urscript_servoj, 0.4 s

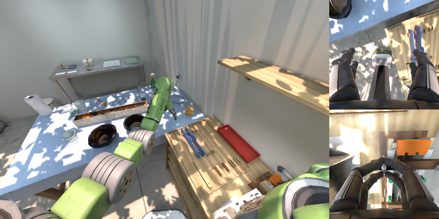R joints 74 -21 87 34 136 125 132, 200 -599 148, 0 0 -100, 35 -94 0, 0, tips 20 -4 144, 18 6 145, -18 8 146, -18 -8 146. L joints -23 63 -8 60 113 156 -134, 637 -39 281, 0 0 -100, 0 -100 0, 126, tips 18 74 147, 18 -74 147, -18 -74 147, -18 74 147. Torso joints 840. Base. Camera 119 -9 842, 73 -4 -69, -6 -100 0
servoj([1.2860, -0.3641, 1.5194, 0.5913, 2.3803, 2.1746, 2.3100]) # right
rq_move(255) # right
set_thumb([0.020, -0.004, 0.144]) # right
set_index([0.018, 0.006, 0.145]) # right
set_middle([-0.018, 0.008, 0.146]) # right
set_ring([-0.018, -0.008, 0.146]) # right
servoj([-0.3996, 1.1053, -0.1391, 1.0547, 1.9750, 2.7201, -2.3376]) # left
rq_move(0) # left
set_thumb([0.018, 0.074, 0.147]) # left
set_index([0.018, -0.074, 0.147]) # left
set_middle([-0.018, -0.074, 0.147]) # left
set_ring([-0.018, 0.074, 0.147]) # left
set_torso([0.840])
set_base([0.000, 0.000, 0.0000])

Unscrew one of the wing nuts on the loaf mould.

servoj([1.2870, -0.3576, 1.5199, 0.5864, 2.3763, 2.1773, 2.3064]) # right
rq_move(237) # right
set_thumb([0.018, -0.013, 0.147]) # right
set_index([0.018, 0.011, 0.146]) # right
set_middle([-0.018, 0.013, 0.147]) # right
set_ring([-0.018, -0.012, 0.147]) # right
servoj([-0.4003, 1.1115, -0.1436, 1.0462, 1.9878, 2.7051, -2.3239]) # left
set_base([0.000, 0.000, -0.0001])
